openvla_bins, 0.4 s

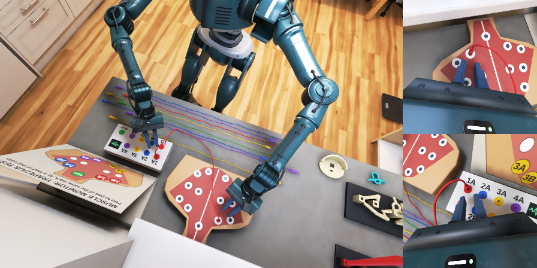R -189 40 795, 8 87 49, -97 19 -18, 19. L 95 273 721, -48 71 52, -70 -67 26, 19. Base. Camera 1632, 6 -39 -92

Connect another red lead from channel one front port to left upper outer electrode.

110 85 130 165 91 122 43 167 87 132 137 182 134 43 128 128 128
